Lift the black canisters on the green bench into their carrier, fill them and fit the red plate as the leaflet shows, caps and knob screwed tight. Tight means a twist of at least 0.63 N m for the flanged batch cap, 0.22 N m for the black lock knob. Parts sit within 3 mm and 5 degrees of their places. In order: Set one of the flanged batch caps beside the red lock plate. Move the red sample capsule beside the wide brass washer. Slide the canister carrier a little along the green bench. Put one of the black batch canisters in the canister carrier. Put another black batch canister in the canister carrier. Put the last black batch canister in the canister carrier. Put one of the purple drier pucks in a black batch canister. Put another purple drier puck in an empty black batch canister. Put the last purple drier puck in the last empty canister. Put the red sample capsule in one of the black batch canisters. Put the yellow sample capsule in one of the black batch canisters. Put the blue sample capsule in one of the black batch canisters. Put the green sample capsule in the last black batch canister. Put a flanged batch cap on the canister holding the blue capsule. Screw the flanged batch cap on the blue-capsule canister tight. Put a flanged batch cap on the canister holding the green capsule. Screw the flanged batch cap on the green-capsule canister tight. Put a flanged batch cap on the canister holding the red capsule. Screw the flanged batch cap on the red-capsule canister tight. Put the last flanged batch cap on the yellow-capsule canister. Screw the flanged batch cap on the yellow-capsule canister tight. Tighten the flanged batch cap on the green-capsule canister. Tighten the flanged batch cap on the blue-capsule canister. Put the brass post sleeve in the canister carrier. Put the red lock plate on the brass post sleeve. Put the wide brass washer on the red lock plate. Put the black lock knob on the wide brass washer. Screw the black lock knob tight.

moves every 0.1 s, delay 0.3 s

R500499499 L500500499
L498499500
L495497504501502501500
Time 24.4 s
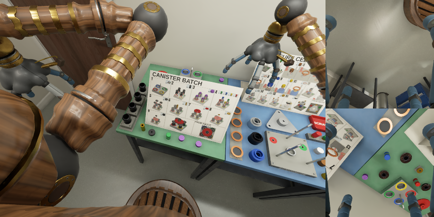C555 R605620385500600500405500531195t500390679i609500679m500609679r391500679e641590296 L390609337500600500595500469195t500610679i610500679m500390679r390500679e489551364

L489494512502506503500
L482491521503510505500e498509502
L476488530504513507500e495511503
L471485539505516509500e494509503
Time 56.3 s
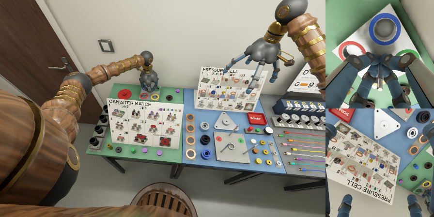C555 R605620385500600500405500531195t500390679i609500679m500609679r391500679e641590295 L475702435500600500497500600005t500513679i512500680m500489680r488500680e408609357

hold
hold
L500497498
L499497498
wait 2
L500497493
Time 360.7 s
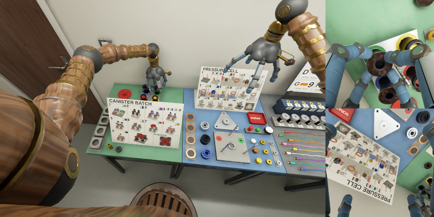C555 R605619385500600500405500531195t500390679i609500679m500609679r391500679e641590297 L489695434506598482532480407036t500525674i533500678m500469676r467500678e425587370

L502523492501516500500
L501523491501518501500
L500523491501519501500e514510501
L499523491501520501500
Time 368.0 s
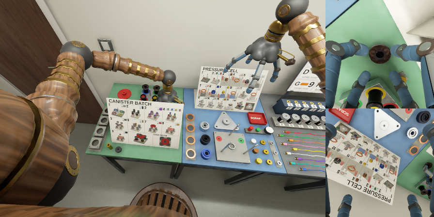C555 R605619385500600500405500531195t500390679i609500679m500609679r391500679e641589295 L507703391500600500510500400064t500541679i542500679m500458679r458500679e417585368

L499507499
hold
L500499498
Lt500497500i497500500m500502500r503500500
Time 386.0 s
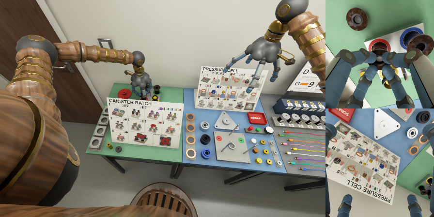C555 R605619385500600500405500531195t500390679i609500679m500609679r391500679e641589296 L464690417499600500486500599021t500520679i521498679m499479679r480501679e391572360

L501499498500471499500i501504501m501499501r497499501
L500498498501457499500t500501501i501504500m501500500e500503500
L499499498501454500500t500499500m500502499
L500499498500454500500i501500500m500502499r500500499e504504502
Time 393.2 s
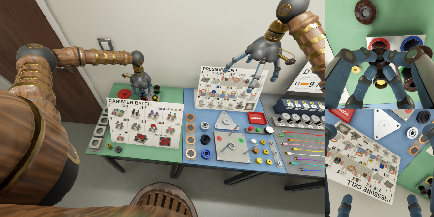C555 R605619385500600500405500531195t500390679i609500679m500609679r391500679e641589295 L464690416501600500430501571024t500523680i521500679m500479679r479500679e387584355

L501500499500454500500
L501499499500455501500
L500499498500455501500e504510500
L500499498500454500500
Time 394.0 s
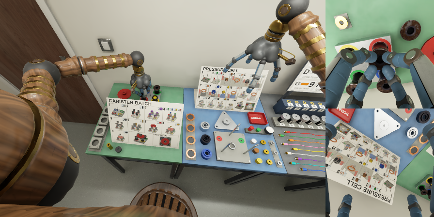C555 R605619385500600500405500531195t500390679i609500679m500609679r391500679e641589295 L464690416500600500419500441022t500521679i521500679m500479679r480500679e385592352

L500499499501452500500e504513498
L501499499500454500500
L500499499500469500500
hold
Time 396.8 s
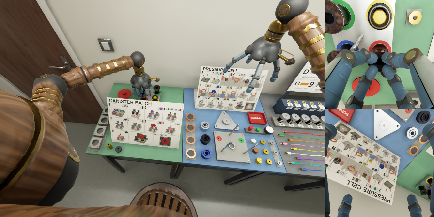C555 R605619385500600500405500531195t500390679i609500679m500609679r391500679e641589296 L464691417500600500544500410019t500519678i519500678m499481678r481502678e386602350

L499507499501549500500m502497502e503490506
L499507500500549500500i504501502r497497502e503491505
L499507500500549500500t500503502e504493505
L499507500500549500500t500503502i504500502m501496502e504493505
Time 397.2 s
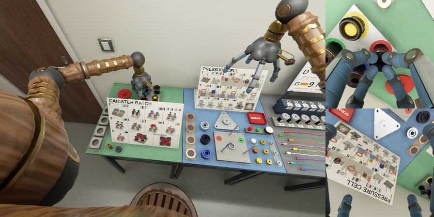C555 R605619385500600500405500531195t500390679i609500679m500609679r391500679e641589296 L465691417500600500472500404019t500520678i519500678m500481678r481501678e386595352

L499507500500548500500e505495505
L500507500501548499500i504499502m500495502r496498502e503493504
L500507500501547499500t500503502e504495504
L500508500500547499500i504498502e505496504
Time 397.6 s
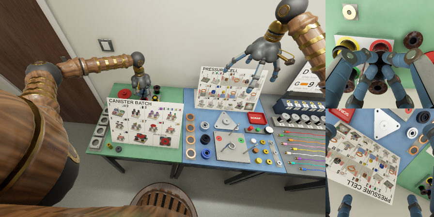C555 R605619385500600500405500531195t500390679i609500679m500609679r391500679e641589297 L464691417500600500415499448019t500520679i519501679m501481678r481500679e387591354

L500508500500547499500m499495502r496499502e506492506
L501508500501547499500i504497502e507490507
L501508500501547499500r495500502e505492505
L501508500500547499500e506498504
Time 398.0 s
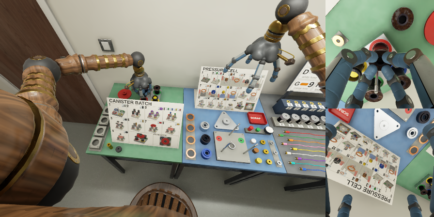C555 R605619385500600500405500531195t500390679i609500679m500609679r391500679e641589297 L464691417500600499401500516020t500520679i520501679m501480679r481499679e387585356

L501508499500547499500m499496502e505500503
L501508499500547499500t500504502r495501502e505500503
L501508499500547499500i502499502e504501502
L501507499501547499500e505501503
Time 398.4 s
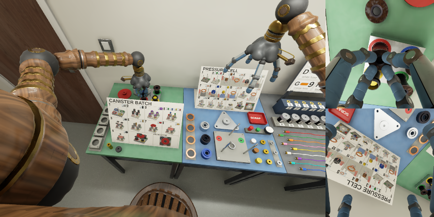C555 R605619385500600500405500531195t500390679i609500679m500609679r391500679e641589297 L464691417500600499435501576021t500520679i521499679m501479679r480499679e388581357

L502506499501547499500i502500502e505499503
L502504498500543499500i502502501m499497501e504502502
L501502498500511499500r497501501e497524494
L501499498500474499500i501504501m499498501e493546486
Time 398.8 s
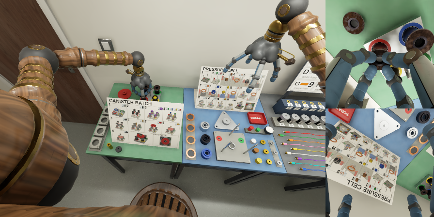C555 R605619385500600500405500531195t500390679i609500679m500609679r391500679e641589296 L464691417500600500501500600022t500520679i521497679m500479679r479500679e389578358

L499499498500456500500i500502500m499500500e496541487
L499499498500452500500t500501500i499501499m500502499r502500499
L500499498500452500500t500500499i498500499m501503499r503500499
L500500498500452500500t500498499e504511499
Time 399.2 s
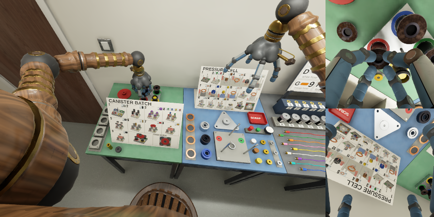C555 R605619385500600500405500531195t500390679i609500679m500609679r391500679e641589295 L465690416500600499497501600027t500523680i523500680m499476680r476500680e386591352

L500500499500453500500
L500499499500453501500t500498499
L500499499500452501500r501500500
L500500499500452500500e505513498
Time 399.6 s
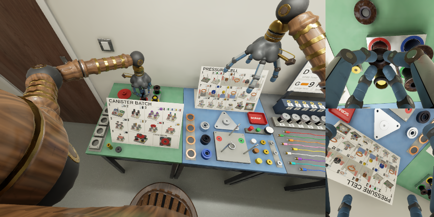C555 R605619385500600500405500531195t500390679i609500679m500609679r391500679e641589295 L464690416501600500430501572024t500522680i521501679m500479679r479500679e385596350

L500500498500453500500
L500499498500453500500
L501499499500453500500e506515497
L501499499500453501500
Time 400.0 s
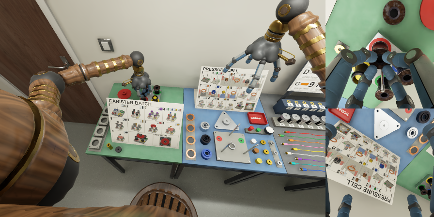C555 R605619385500600500405500531195t500390679i609500679m500609679r391500679e641589295 L464690416501600500400501506022t500521679i521501679m500479679r479500679e386602348

L501499499500452501500
L501500498500463500500e506511498
L500500499501483500500
hold
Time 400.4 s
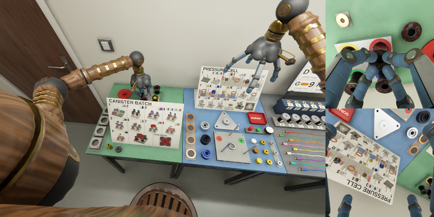C555 R605619385500600500405500531195t500390679i609500679m500609679r391500679e641589295 L464690416500600500422500437022t500521679i521501679m500479679r480500679e387610345

hold
L500499498500480500500
L500499498500459500500
L501500499500452500500e510517496
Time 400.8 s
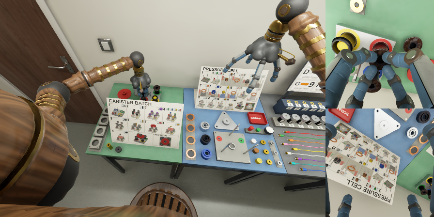C555 R605619385500600500405500531195t500390679i609500679m500609679r391500679e641589295 L464690416500600501440501420022t500521679i521501679m500479679r480500679e387611345

L501499499500451500500
L500499499500451500500e511517496
L500500499500450500500
L500499498500450501500e513518495
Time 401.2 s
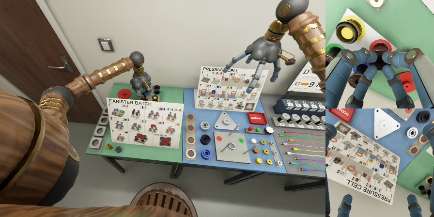C555 R605619385500600500405500531195t500390679i609500679m500609679r391500679e641589295 L464690416500600500496500400022t500521679i521501679m500479679r480500679e390618342

L501499498500451501500
L501499499501451501500e514517495
L500500499501450500500
L500501499501449500500e516517494
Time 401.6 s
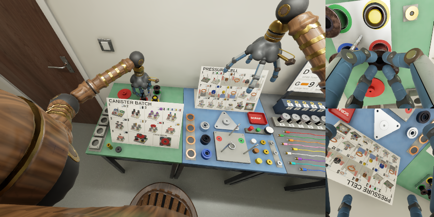C555 R605619385500600500405500531195t500390679i609500679m500609679r391500679e641589295 L464690416500600500567500426022t500521679i521501679m500479679r480500679e394627338

L500503498500449501500
L500504499500468501500
L501506498500509500500i500499500e500497504
L500507498500540500500m499500500e489485509
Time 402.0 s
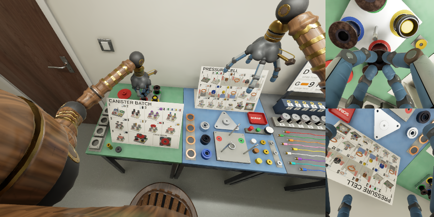C555 R605619385500600500405500531195t500390679i609500679m500609679r391500679e641589295 L464691416500600500600500495022t500521679i520501679m500479679r480500679e401636335

L500507499500551500500r499499500e488482510
L500507499500552500500e490482510
L500507499500552500500t500501501e491482510
L500507499499551500500i502501501m502499501e491482509
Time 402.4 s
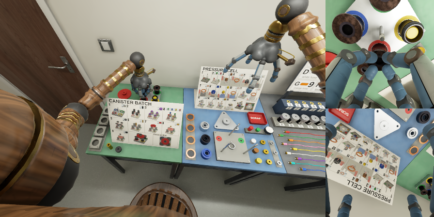C555 R605619385500600500405500531195t500390679i609500679m500609679r391500679e641589296 L464691417499600500597501475020t500520678i519500679m499480679r481501678e397631338

L499507499499551500500r498498501e493482510
L499507499500552500500t500502502i503501501m503498501e493482509
L499507499500552500500i504501501e494482509
L499507500500551500500i504502502r498498502e496483509
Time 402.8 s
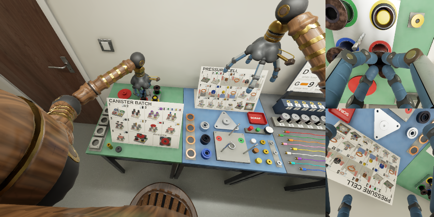C555 R605619385500600500405500531195t500390679i609500679m500609679r391500679e641589296 L465691417500600500551500414018t500519678i518499678m498481678r481501678e392622341

L499507500500550500500t500503502m503497502e497484508
L499507500500550500500e497485507
L500507500501549500500t500503502e498485507
L500508500501549499500r497498501e499486507
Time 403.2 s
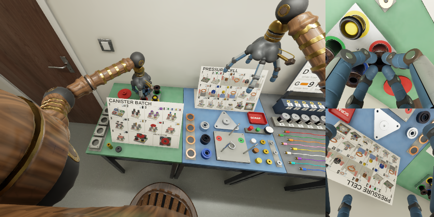C555 R605619385500600500405500531195t500390679i609500679m500609679r391500679e641589297 L464691417500600500476500403019t500519678i520500678m501481678r480500678e389614345

L500508500500549499500m500497501e500487507
L500508500500549500500t500503501e500488506
L500508500501549500500i502499501m499496501e501488506
L500508500501549499500e500489505
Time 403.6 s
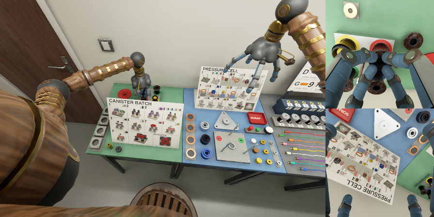C555 R605619385500600500405500531195t500390679i609500679m500609679r391500679e641589297 L464691417500600500417500444019t500519679i521501679m502481679r480500679e387606348

L499508500500549499500t500503502e501490505
L499507499500549500500m499497502e502491505
L499507499501550499500r497499502e502491505
L500508499500550499500t500504502e503492505
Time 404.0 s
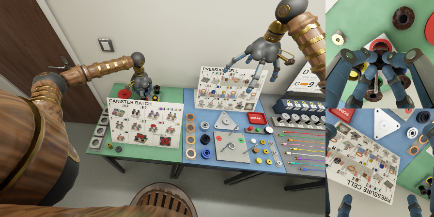C555 R605619385500600500405500531195t500390679i609500679m500609679r391500679e641589297 L465691417500600500401500515021t500520678i521500679m501480678r480500678e387600351

L500508500500549500500e505492506
L500508500500549500500i501501501m498497501r497500502e504492505
L500508500500549499500t500505502i500501501e504493505
L500507499500549499500i500502501m498498501e503493504
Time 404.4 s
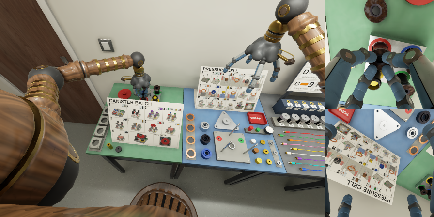C555 R605619385500600500405500531195t500390679i609500679m500609679r391500679e641589297 L465691417500600499438501578020t500519679i521499679m501479679r480499679e387594353

L500505499500549499500e503493504
L500503499500534500500r496500502
L500500498501496500500i502503501m500499501
L500498498501465500500m501500501
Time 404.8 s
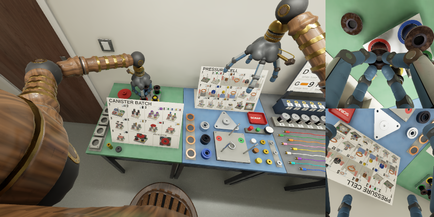C555 R605619385500600500405500531195t500390679i609500679m500609679r391500679e641589296 L464691417500600499507501600022t500520679i520498679m499478679r481500679e387589355

L499499498500454500500i501500500r497501501e502510498
L499499498500452500500t500500501i499499499m501502499
L499499498500452500500t500499500r499501500e502510498
L500500498500452500500t500497499r502500499
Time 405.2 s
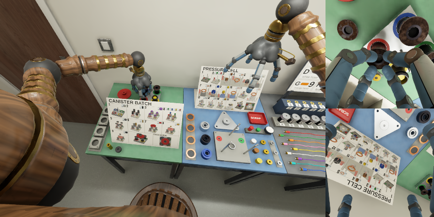C555 R605619385500600500405500531195t500390679i609500679m500609679r391500679e641589295 L465690416500600500490500600027t500524680i521501680m499477680r478499680e386591352

L500500499500452500500t500497498e504512498
L500500499500453500500m500501500
L500499499500453500500r502500499
L500499499500452500500e504513498
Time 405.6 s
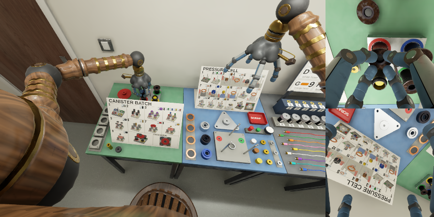C555 R605619385500600500405500531195t500390679i609500679m500609679r391500679e641589295 L465690416500600500425501566023t500522680i520500679m500479679r478500680e386596351

L500499499500460500500
L501499499500479500500
hold
hold
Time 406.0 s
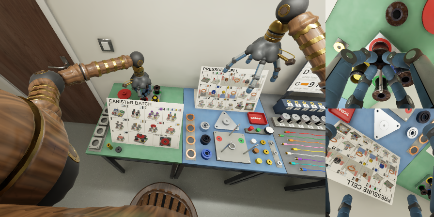C555 R605619385500600500405500531195t500390679i609500679m500609679r391500679e641589295 L464690416501600500400501500021t500520679i520500679m500480679r480500679e386601348

L500500498500480500500
L500499498500459500500e505512498
L501499499500453501500
L500499499500453501500
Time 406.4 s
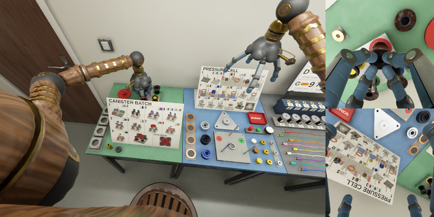C555 R605619385500600500405500531195t500390679i609500679m500609679r391500679e641589295 L464690416501600500401501484021t500520679i520500679m500480679r480500679e386603348

L501500499501453500500e507516496
L500500499501453500500
L500499499500452500500e508515496
L500499498500452500500
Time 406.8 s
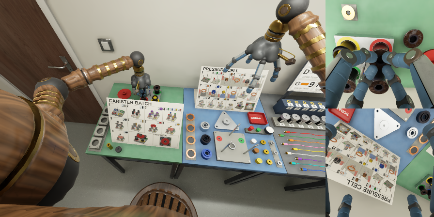C555 R605619385500600500405500531195t500390679i609500679m500609679r391500679e641589295 L464690416500600500437500422021t500520679i520500679m500480679r480500679e387610345

L500499498500452500500
L501500499500452500500e511517496
L501500499500451501500
L500499499500450501500e512517496
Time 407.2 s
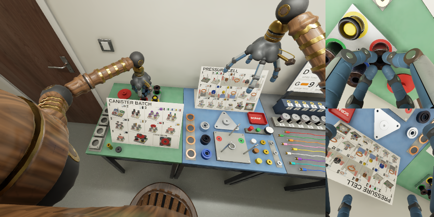C555 R605619385500600500405500531195t500390679i609500679m500609679r391500679e641589295 L464691416500600500506500400021t500520679i520500679m500480679r480500679e390618342

L500499499501450500500
L500499499501451500500e513517495
L501500498500450501500
L501502498500449501500e517518495
